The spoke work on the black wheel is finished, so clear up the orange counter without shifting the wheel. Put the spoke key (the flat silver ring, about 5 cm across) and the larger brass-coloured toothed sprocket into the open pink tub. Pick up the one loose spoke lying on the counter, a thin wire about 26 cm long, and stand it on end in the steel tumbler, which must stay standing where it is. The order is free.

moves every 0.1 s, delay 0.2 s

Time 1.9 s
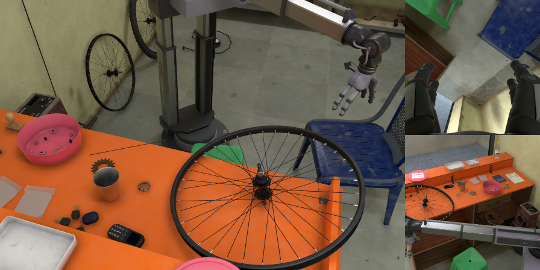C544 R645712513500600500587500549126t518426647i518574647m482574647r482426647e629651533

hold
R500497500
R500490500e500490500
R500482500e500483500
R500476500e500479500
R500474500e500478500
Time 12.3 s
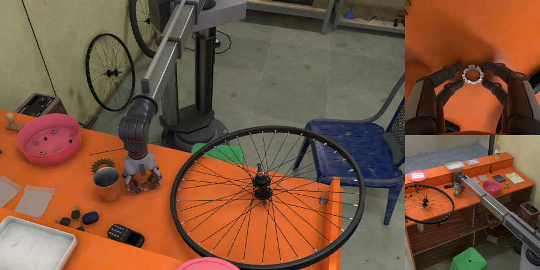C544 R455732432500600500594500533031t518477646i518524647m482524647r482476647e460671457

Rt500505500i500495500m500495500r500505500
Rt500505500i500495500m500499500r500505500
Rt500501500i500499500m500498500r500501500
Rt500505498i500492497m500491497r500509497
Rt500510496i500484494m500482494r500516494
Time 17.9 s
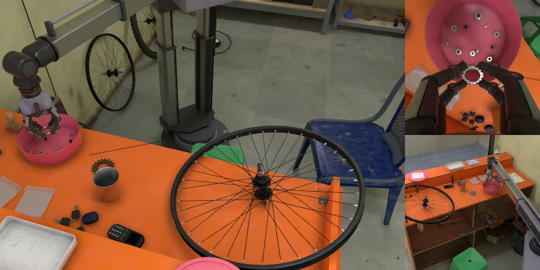C544 R373705468500600500587500549018t519484646i518517646m482519646r482482646e386643490

Ri501483493m501481493r501520492
R502500502i501483493m501481493r501520492
R505500503i501483493m501481492r501520492
R506500504i501483493m501481492r501520492
R506500503i501483493m501481492r501520492
R503500502i501483493m501481492r501520492
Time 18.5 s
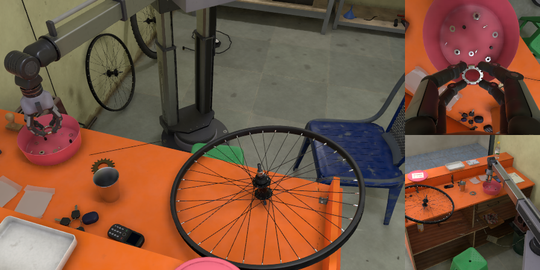C544 R375705469500600500587500549018t519484646i518517646m482519646r482482646e388643491

Ri501483493m501481492r501520492
Ri501483493m501481493r501520492
Ri501483493m501481493r501520492
Ri501483493m501481493r501520492
R500504500500499500500i501483493m501481492r501520492e499504500
R500511500i501483493m501481492r501520492e500512500
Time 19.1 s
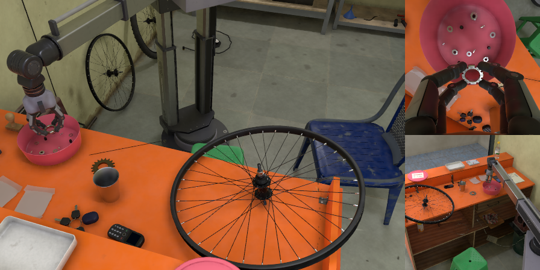C544 R376705470500600500587500549018t519484646i518517646m482519646r482482646e388643491

R500519500i502483493m502481492r501520492e500518500
R500526500i502483493m502481492r502520492e500522500
R500528500i502483493m502481492r502520492e500522500
R500529500i502483493m502481493r502520492e500522500
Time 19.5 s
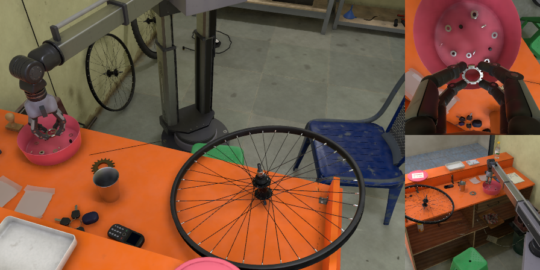C544 R376713470500600500587500550018t519484646i518517646m482519646r482482646e388650491

R500529500i502483493m502481493r502520492e500522500
R500528500i502483493m502481493r502520492e500522500
R500528500i502483493m502481492r502520492e500522500
R500525500i502483493m502481492r502520492e500522500
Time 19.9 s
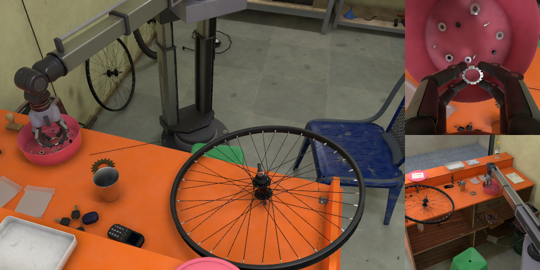C544 R376723470500600500587500550018t519484646i518517646m482519646r482482646e388660491

R500520500i502483493m502481492r502520492e500520500
Ri502483493m502481492r502520492
Ri502483493m502481493r502520492
Ri502483493m502481493r502520492
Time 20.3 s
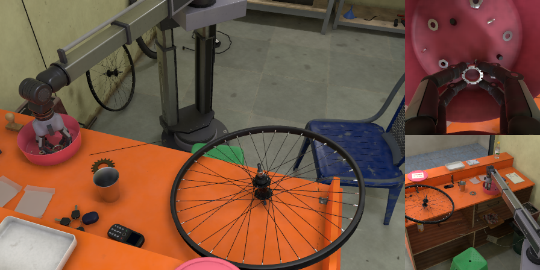C544 R376729470500600500587500550018t519484646i518517646m482519646r482482646e388668491

Ri502483493m502481493r502520492
Ri502483493m502481492r502520492
Ri502483493m502481492r502520492
R500501500i502483493m502481492r502520492
R500502500i502483493m502481492r502520492
R500503500i502483493m502481493r502520492
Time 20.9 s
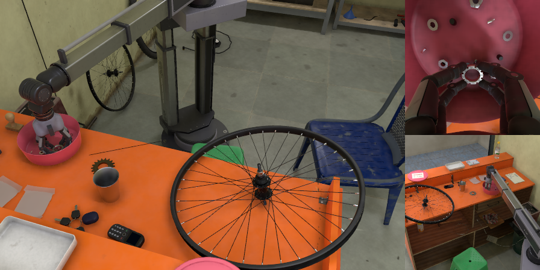C544 R376729470500600500587500550018t519484646i518517646m482519646r482482646e388668491

R500503500i502483493m502481493r502520492
R500503500i502483493m502481492r502520491
R500503500i502483493m502481492r502520492
R500503500i502483493m502481492r502520492
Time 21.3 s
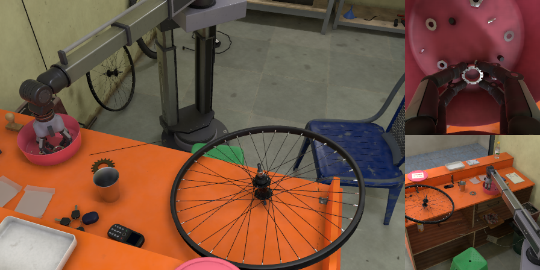C544 R376731470500600500587500550018t519484646i518517646m482519646r482482646e388669491

R500499500i502483493m502481492r502519492
Ri502484494m502481493r502520492
Ri502484494m502481493r502520492
Ri502483494m502481493r502520492
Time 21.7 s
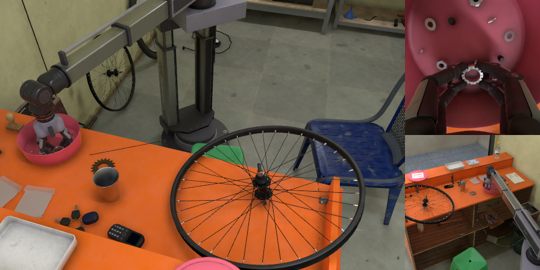C544 R376731469500600500587500550017t519484646i518517646m482519646r482482646e388669491

Ri502483493m502481492r502520492
Rt499507498i501490497m501488496r501512496
Rt500501500i500498500m500498500r500502500
R500500500t500499500i500501500m500501500r500499500
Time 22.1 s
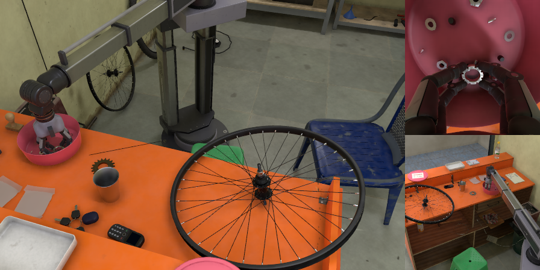C544 R376731470500600500587500550018t519484646i518517646m482519646r482482646e388669491

Rt500499500i500501500m500501500r500499500
Rt500498499i500502499m500501499r500499499
Rt500498499i500502499m500502499r500498499
Rt500495500i500505500m500504500r500496500
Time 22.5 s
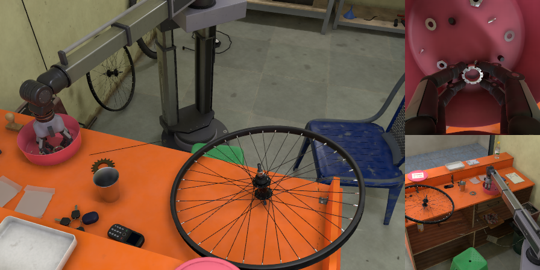C544 R376731470500600500587500550022t519481646i518519646m482521647r482479647e388669491

Rt500494500i500505500m500504500r500495500
Rt500496501i500504501r500497501
Rm500501500r500499500
hold
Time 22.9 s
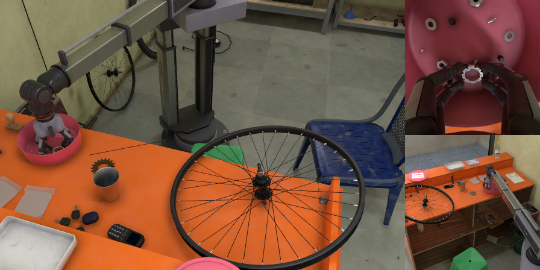C544 R376731470500600500587500550034t519475646i518525646m482525646r482475647e388669491

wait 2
R500497500e500497500
R500490500e500490500
R500481500e500483500
R500474500e500478500
R500470500e500477500
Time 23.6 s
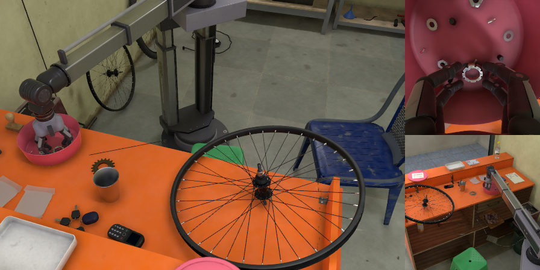C544 R376727470500600500587500550034t519475647i518525647m482525646r482475646e388665491

R500471500e500478500
R500472500e500478500
R500473500e500478500
R500477500e500478500
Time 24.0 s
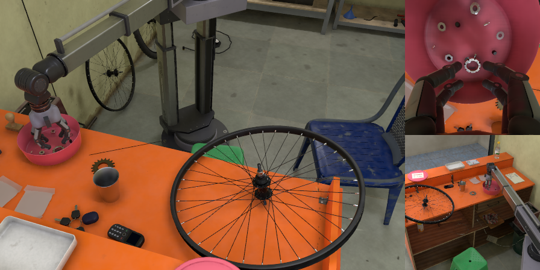C544 R376718470500600500587500550034t519475647i518525647m482525646r482475646e388655491

R500486500e500486500
hold
hold
Rt500499500
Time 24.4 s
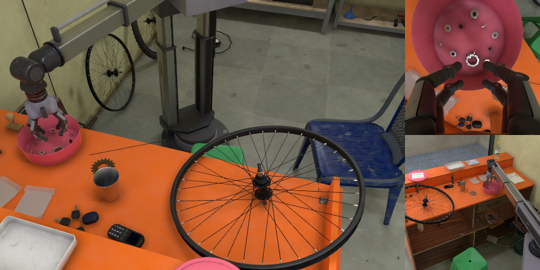C544 R376710470500600500587500550034t519475647i518525647m482525646r482475646e388649491

Rt500492503i500508503m500508503r500492503
Rt500476504i500524504m500524504r500475504
Rt500461502i500539502m500539502r500460502
Rt499463498i500540497m500540497r500460497
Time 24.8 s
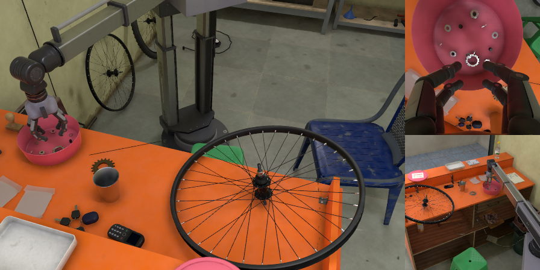C544 R376710470500600500587500550053t519465650i518534650m482534649r482466649e388649491

hold
Rt500487496
hold
hold
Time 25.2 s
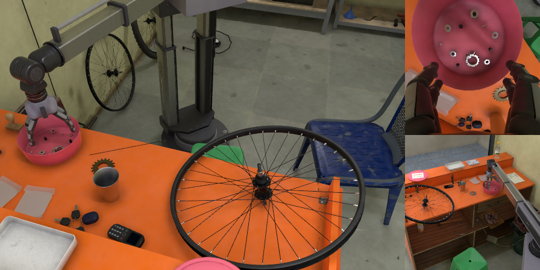C544 R376710470500600500587500550126t518430648i518571648m482571647r482429647e388649491

Rt500501500
Rt500508501i500497500m500496500r500504500
R501500499t500514500i500491500m500491500r500509500
R503500499t500512500i500488500m500488500r500512500
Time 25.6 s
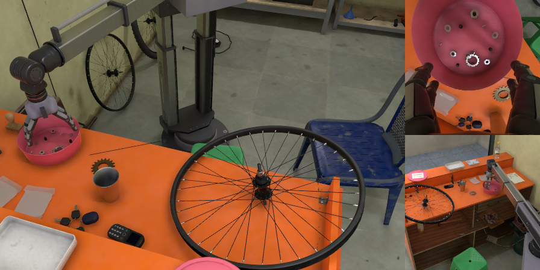C544 R376710470500600500587500550126t519426646i518573647m482573647r482427646e388649491

R507500498t500509500i500489500m500489500r500511500
R510500496t500505500i500490500m500489500r500511500
R513500495t500504500i500489500m500489500r500512500
R515500494t500504500i500489500m500489500r500512500
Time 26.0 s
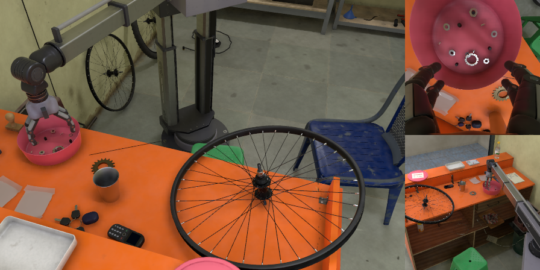C544 R378710469500600500587500550103t519441647i518560647m482560647r482440647e391649490

R518500493t500506500i500489500m500489499r500512499
R520500492t500508500i500489495m500488494r500512493
R520500492t500508500i500489491m500488489r500512488
R520500492t500508498i500488485m500489486r500510486
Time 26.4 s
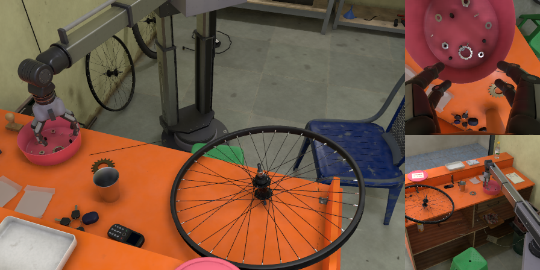C544 R385710466500600500587500550084t519447647i518547647m482546646r482455646e398649488

R521500492t500509494i500496493m500496493r500503493
R521500492t500509491i500497493m500498495r500502496
R520500492t500509488i500499497m500499498
R520500491t500504494
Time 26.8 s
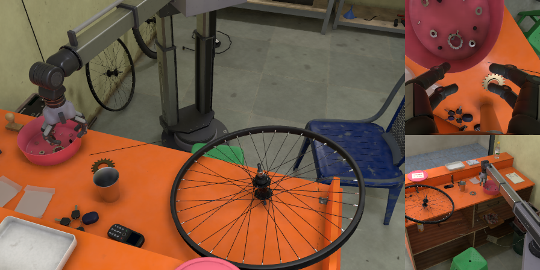C544 R395710462500600500587500550058t519461641i518534634m482534633r482467633e406649485

R520500491t500503495
R520500492t500502498
R521500492t500502502i500495499m500496499r500504499
R520500492t500500501i500499500m500501500r500499500
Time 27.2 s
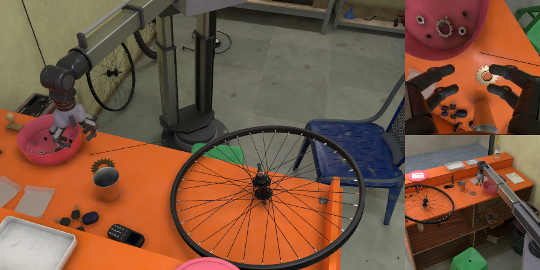C544 R404710459500600500587500550051t519466633i518533631m482532631r482468632e414649482

R519500492t500501499i500499500m500499500r500501500
R520500492500501500500t500501496i500502500m500502500r500498500
R519500493i500502500m500501500
R516500494t500500499
